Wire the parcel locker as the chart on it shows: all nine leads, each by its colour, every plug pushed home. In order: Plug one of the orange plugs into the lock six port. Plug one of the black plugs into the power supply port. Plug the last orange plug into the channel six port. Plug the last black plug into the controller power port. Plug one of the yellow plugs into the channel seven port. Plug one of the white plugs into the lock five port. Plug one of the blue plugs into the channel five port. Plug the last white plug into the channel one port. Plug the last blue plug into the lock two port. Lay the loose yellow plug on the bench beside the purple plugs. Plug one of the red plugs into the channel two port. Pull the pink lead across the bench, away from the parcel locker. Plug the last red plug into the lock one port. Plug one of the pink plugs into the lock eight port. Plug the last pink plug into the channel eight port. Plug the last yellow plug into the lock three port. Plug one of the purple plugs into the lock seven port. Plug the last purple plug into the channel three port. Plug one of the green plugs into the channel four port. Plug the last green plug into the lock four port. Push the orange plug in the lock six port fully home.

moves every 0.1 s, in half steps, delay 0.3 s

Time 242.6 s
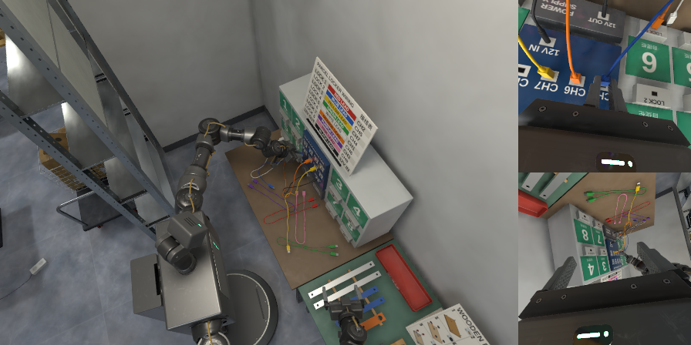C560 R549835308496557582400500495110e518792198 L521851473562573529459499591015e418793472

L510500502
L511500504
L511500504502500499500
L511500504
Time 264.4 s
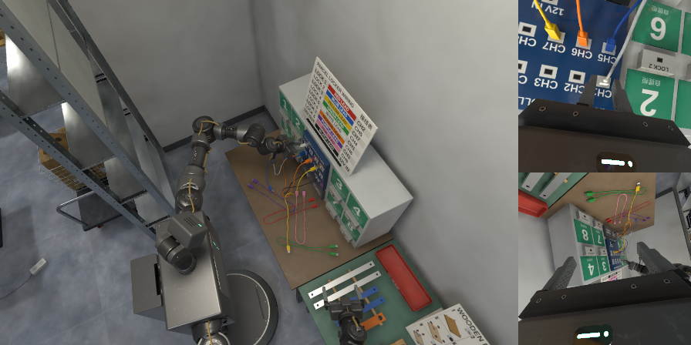C560 R549835308496557582400500495110e518792198 L522833474572559536457498590028e413790473

L430498481497516505500
L420520482495524510495
L415538482495530510500
L412546481495532510491
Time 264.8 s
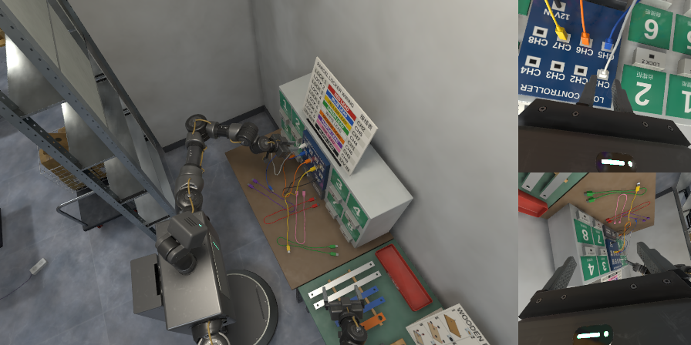C560 R549835308496557582400500495110e518792198 L513828471573560533460498592028e406787473

L422550483497534508500
L436550484498536510500
L453556486499538508500
L464562486500538506500
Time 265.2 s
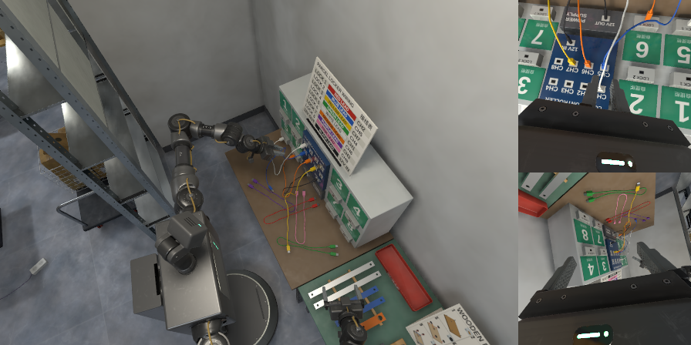C560 R549835308496557582400500495110e518792198 L497835467574565517478499598022e388781471

L468566488501540504500
L468566488501540504500
L467564489501540504500
L467566489500538506500
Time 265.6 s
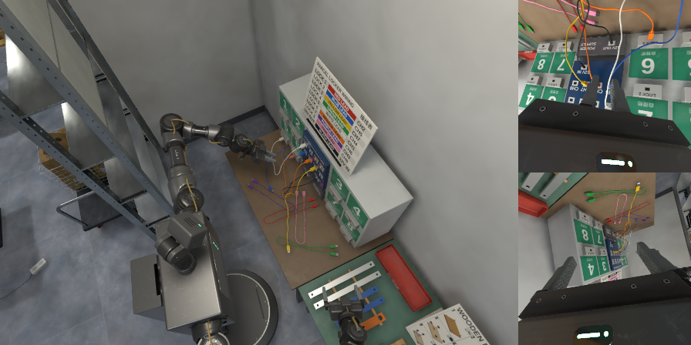C560 R549835308496557582400500495110e518792198 L488846464573569499503499600022e379777469

L468566488501538504500
L467568486502540506500
L467568489502540506500
L467570489500538506500
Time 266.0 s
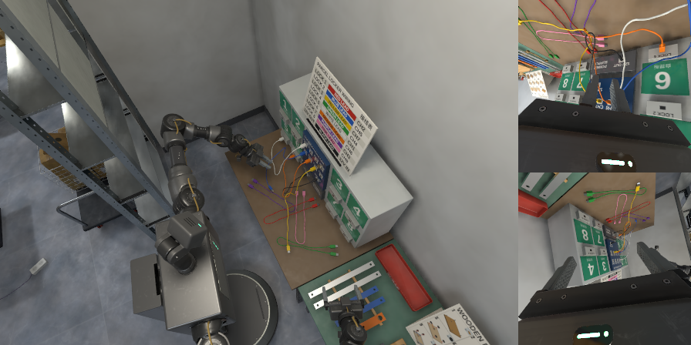C560 R549835308496557582400500495110e519792198 L482859462568571480529499596022e379778469

L471570491501538504500
L478572490501538504500
L492578494503538503500
L503582497500534503500e572554506
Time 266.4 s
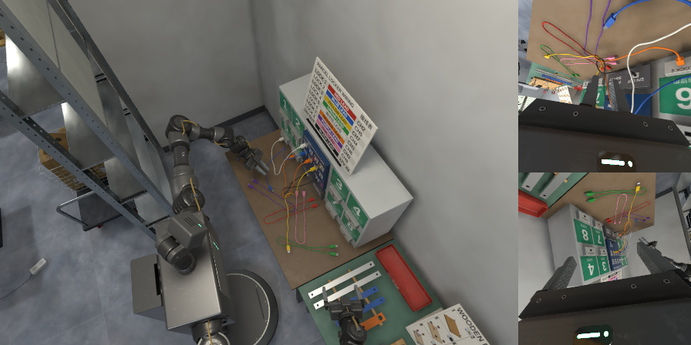C560 R549835308496557582400500495110e518792198 L475872460558573464553499585022e384782470

L513582499501530502500
L516572500500526500500
L513562497500524500500
L510550496501520502500
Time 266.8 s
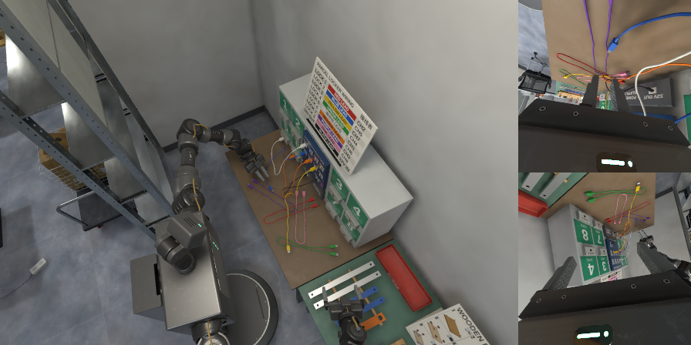C560 R549835308496557582400500495110e518792198 L474887459546574452572500569022e394792472

L509540498503516500500
L507532499501512502500
L504522499500508500500
L504514499500504500500
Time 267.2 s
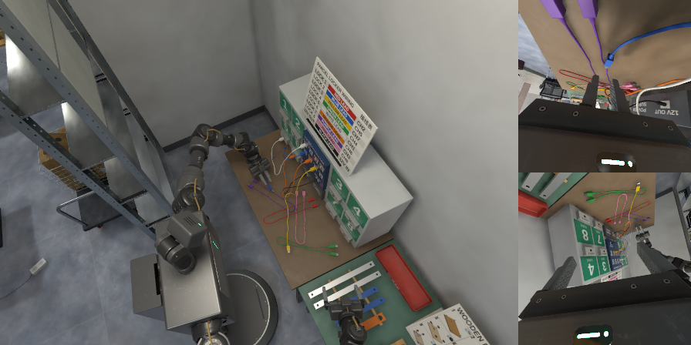C560 R549835308496557582400500495110e518791198 L477899459538574445582500557022e407801471

hold
hold
hold
hold
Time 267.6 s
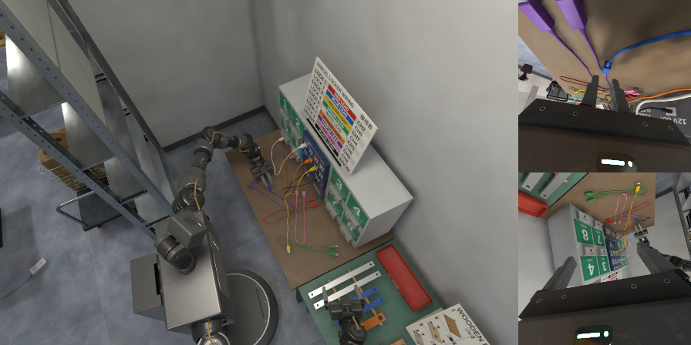C560 R549835308496557582400500495110e518791198 L478903459536574443585499553022e413805470

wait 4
L499504498
L500510497
L502520496500502500500
L505526496
L505526496
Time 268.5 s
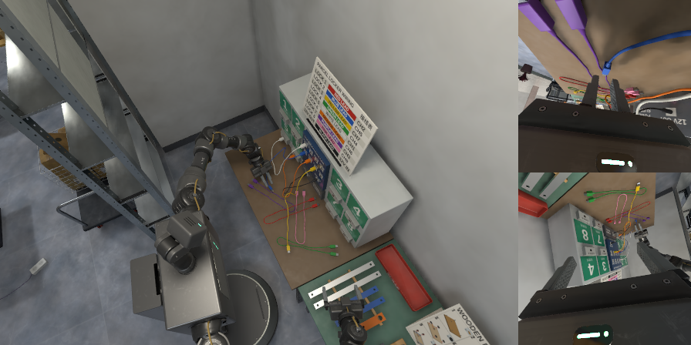C560 R549835308496557582400500495110e518791198 L478903458536574443585499553022e413805470

L505520496
L503514497
L500508497
L499504498
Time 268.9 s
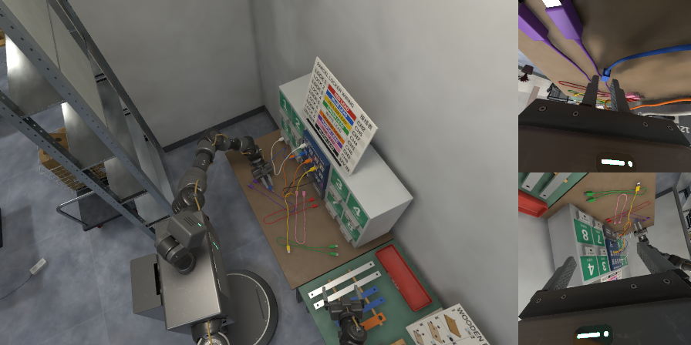C560 R549835308496557582400500495110e518791198 L478907458535574443585500552022e416808468

hold
hold
hold
hold
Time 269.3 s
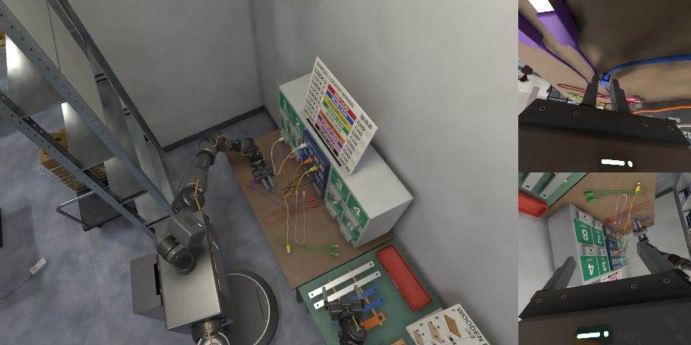C560 R549835308496557582400500495110e518791198 L479910457535574443585500552022e416810468

L500500500
hold
hold
hold
L500500500500500500478
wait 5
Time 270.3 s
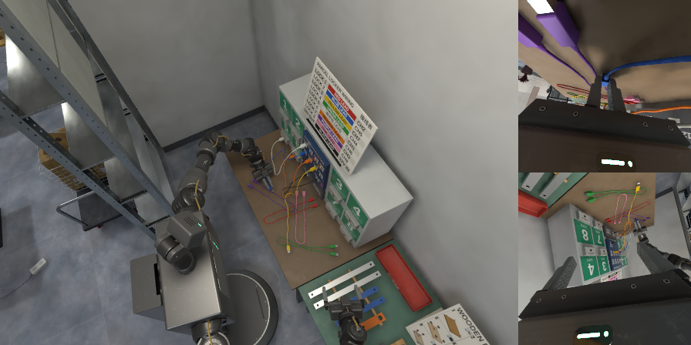C560 R549835308496557582400500495110e518791198 L479910457535574443585500552012e417810468

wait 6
L497492500
L494482502
L488470505
L485460508498500501500
L484448509496498501500
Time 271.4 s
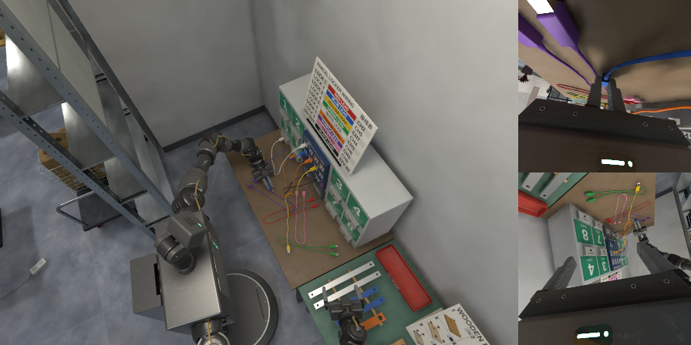C560 R549835308496557582400500495110e518791198 L479910457535574443585500552012e416810468

L485440513490494504500
L489444518481488506500
L494452521473482508500
L498460525470478508500
